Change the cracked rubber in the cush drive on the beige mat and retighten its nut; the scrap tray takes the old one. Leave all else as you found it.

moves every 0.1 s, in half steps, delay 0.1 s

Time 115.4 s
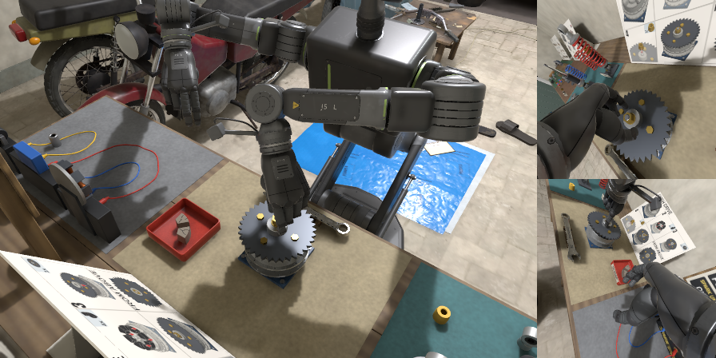C545 R458629439500600500514500401058t515510624i524583625m506584625r490540566l479539559e439613532 L504647373500600500469500595022t515480625i515429626m506456574r490460566l479461559e576592386

Lt500490500i501512500
Lt500489500i500507500
L501498502500506500500t500497499i501506498
L503498501501528502500t501491497i502514496m500500498r500500498l500500499
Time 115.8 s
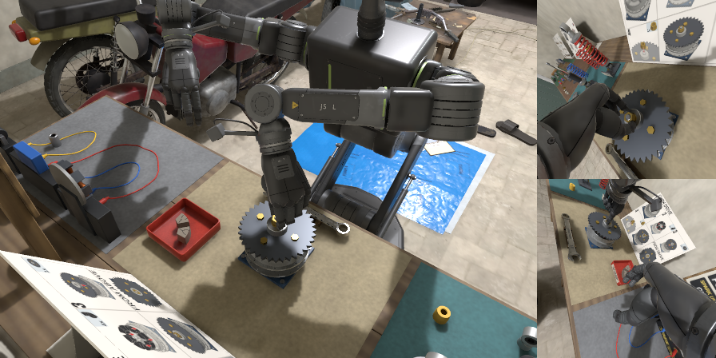C545 R458629439500600500514500401058t515510624i524583625m506584625r490540566l479539559e439613532 L504647373500600500470500595008t515470625i515438626m506456574r490460566l479461559e576592386

L504498500501556502500t502483494i504522492m500500497r500500497l501500497
L503498501501574502500t503477492i505526489m500500497r500500497
L503498501500578500500t502477491m500500497r500500497l501499498e565504475
L501498502500578500500t502476491i505525489m500500497r500500497l500500498
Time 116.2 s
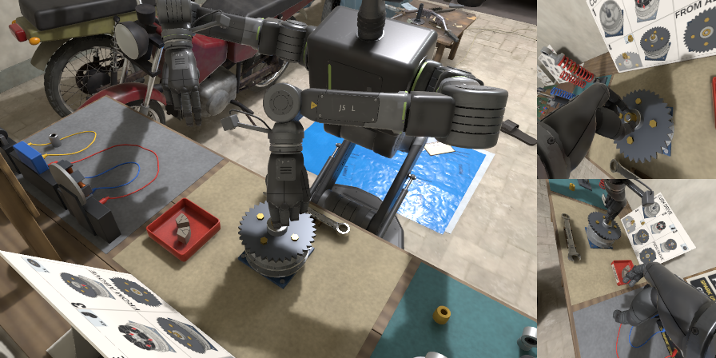C545 R458629439500600500514500401058t515510624i524583625m506584625r490540566l479539559e439613532 L505647373500600500512500599006t516469624i516441625m507456570r490460562l479460556e586593381

L504498502500578500500m500500497r500500497l500500498
L504498502501578502500m500500497r500500497l500500498
L503498501501578502500t502478492i505525489m500500497r500499497l500499498e562526479
L504498502501578502500t501479493i505524490m500500497l500499498
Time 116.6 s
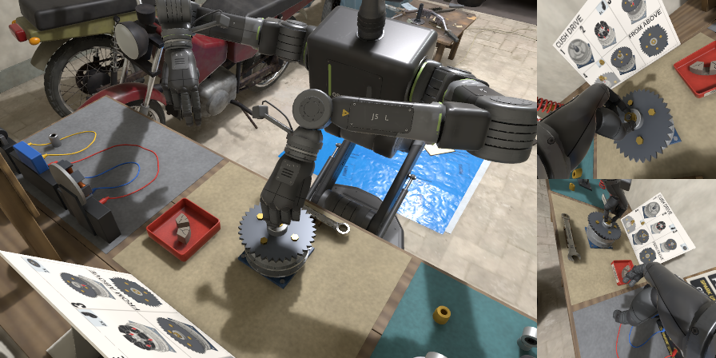C545 R458629439500600500514500401058t515510624i524583625m506584625r490540566l479539559e439613532 L505647374500600500560500580006t516469624i516441626m507456567r490460559l479460553e598597377

L504498502500578500500t500480493i504522491m500500497r500499498l500499498
L504498502500578500500t500482494m500500497r500499498
L504498500502576499500t500483495i504521492m500499498l500499499
L504498500503578501500t501484495i503520492r500499499
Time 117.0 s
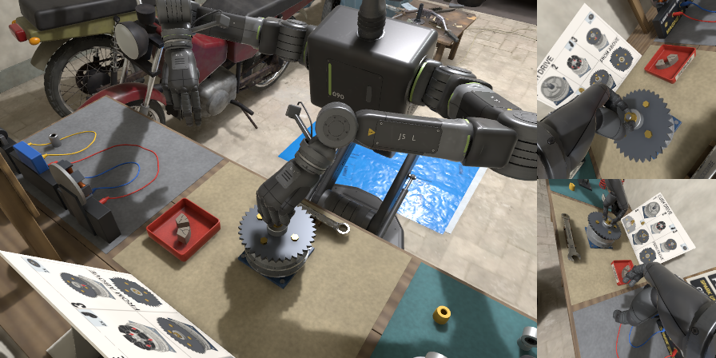C545 R458629439500600500514500401058t515510624i524583625m506584625r490540566l479539559e439613532 L505647374500600500592500540006t515469624i517440626m507455563r490459556l478459551e606603374

L505498501503578501500t502485495r499498499
L505498501501578502500t501486495i501518493
L505498501502578499500e480534493
L504498500502578499500t502486496i502519493e465530495
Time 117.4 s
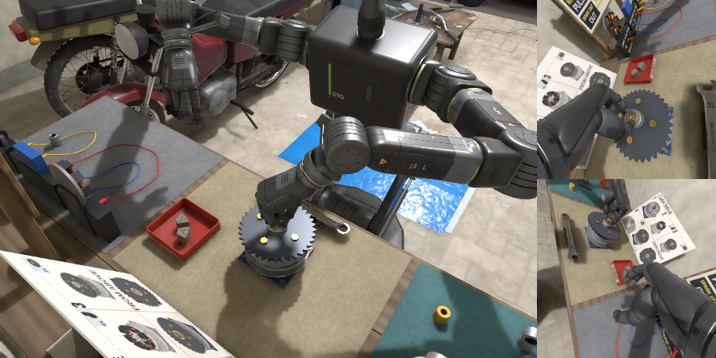C545 R458629439500600500514500401058t515510624i524583625m506584625r490540566l479539559e439613532 L506647374500600500599500489006t515469624i516440626m507455563r490457556l478458551e606611372

L504498500502580499500t502484495i503521492e452528498
L504500500502580499500t502482494i503522491e443526502
L504500500502574499500e439518506
L505500501502548499500t501483494
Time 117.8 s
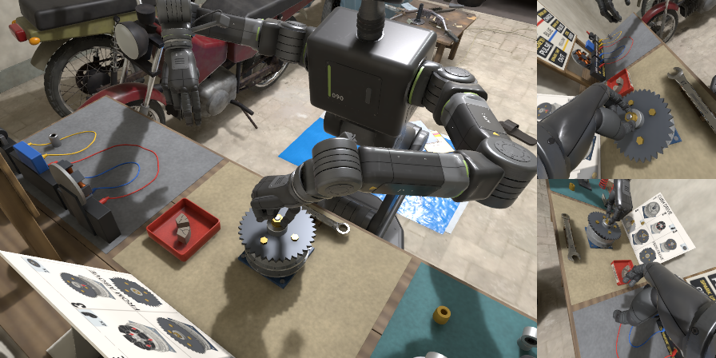C545 R458629439500600500514500401058t515510624i524583625m506584625r490540566l479539559e439613532 L505647373499600500581501441006t515468624i521441626m507455563r490457556l478458551e596615372

L505498501499522498500
Lt505484495
hold
Lt507484495
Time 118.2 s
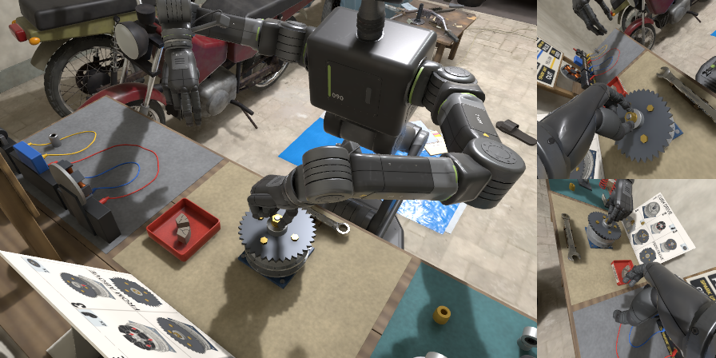C545 R458629439500600500514500401058t515510624i524583625m506584625r490540566l479539559e439613532 L505647373499600500574500433005t514468624i523441626m507455563r490457556l478458551e594616373

L503498501500500500500
Lt508484495
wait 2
L503498501500500500500t509484495
hold
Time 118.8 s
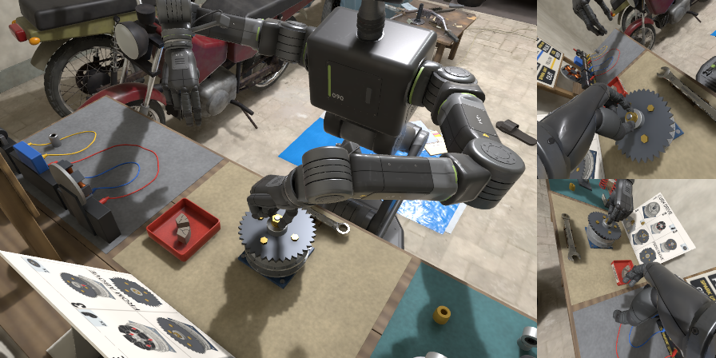C545 R458629439500600500514500401058t515510624i524583625m506584625r490540566l479539559e439613532 L505647373499600500574501433006t515469624i523442626m507455563r490457556l478458551e594616373

hold
hold
Lt506488497i497516494
Lt501496499i498504499
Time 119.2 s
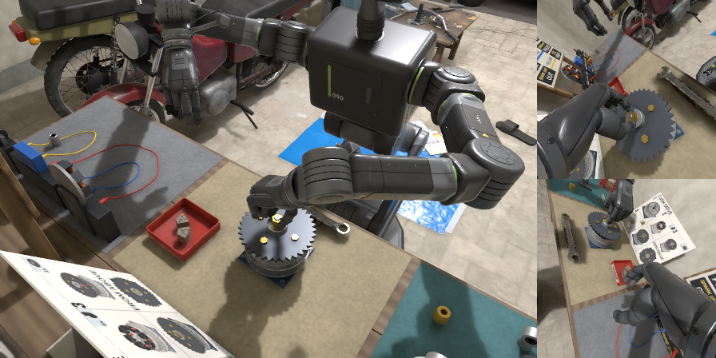C545 R458629439500600500514500401058t515510624i524583625m506584625r490540566l479539559e439613532 L505647373499600500574501433006t517469624i522441626m507455563r490457556l478458551e594616373

Lt499500500i501500500
Lt499501500i501499500
Lt500502500i501499500
Lt501502500i501498500
Lt500506500i499492500m500501504r500501502l500501501
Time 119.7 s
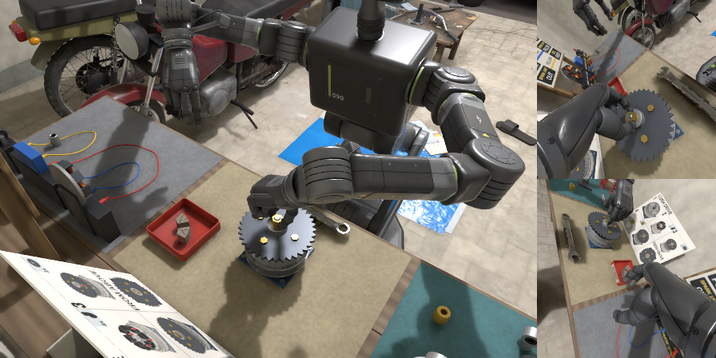C545 R458629439500600500514500401058t515510624i524583625m506584625r490540566l479539559e439613532 L505647373499600500574501433010t516471624i522439627m507455563r490457556l478458551e594616373

Lt500507500i496487499m500502507r500502506l501502505
Lt499505500i495488499m500502508r500501504l500501503
Li495496499m500500506r501503504l501501505
Li496501500m500500504r501502504l501501504
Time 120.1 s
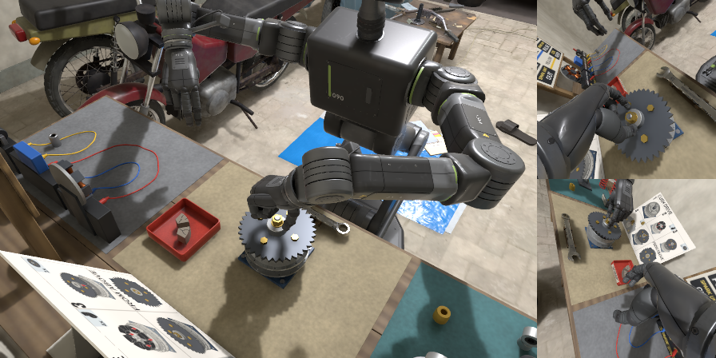C545 R458629439500600500514500401058t515510624i524583625m506584625r490540566l479539559e439613532 L505647373499600500574501433021t515478624i518426626m507457571r490459560l478460555e594616373

hold
L503498501500490500500r500500502l500500502
L504498500501450497500m499500501r499499501l500500501
L506498499501410497500r499499501e567474495
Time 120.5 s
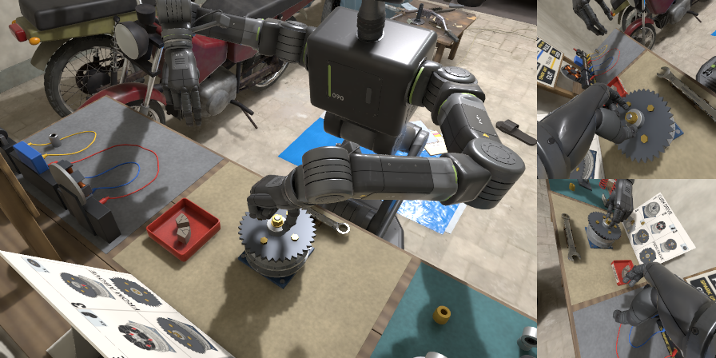C545 R458629439500600500514500401058t515510624i524583625m506584625r490540566l479539559e439613532 L505647373500600500577500437021t515478624i515428626m507457573r491461564l479461559e596615372

L509496499500392500500r500499501e573450501
L507496503501396502500r500500501e556440508
L504496502501400502500r500500501
L501498502501400502500
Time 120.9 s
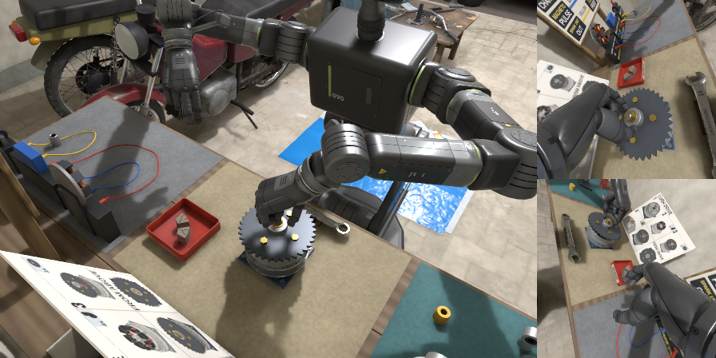C545 R458629439500600500514500401058t515510624i524583625m506584625r490540566l479539559e439614532 L506647374501600500600499500021t515478624i515428626m506457574r490460566l479461559e607605373

L500496500500398500500
L499498503500396500500e462442523
L499498503498390501500e439442527
L501498502498386501500e421450531
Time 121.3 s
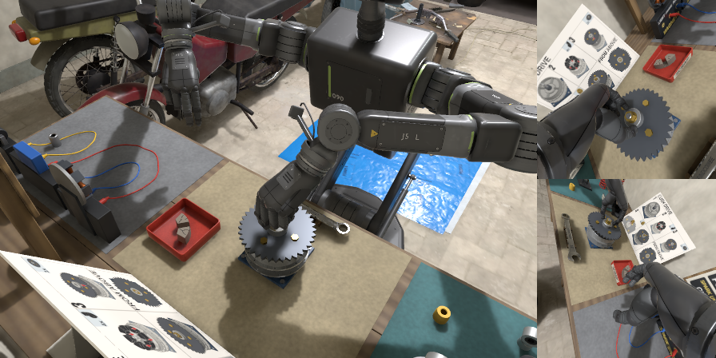C545 R458629439500600500514500401058t515510624i524583625m506584625r490540566l479539559e439614532 L505648374500600501578499563021t515478624i515428626m506457574r490460566l479461559e602594377

L501494502498392501500e413458533
L501498502500430500500
L501496502500468500500
hold
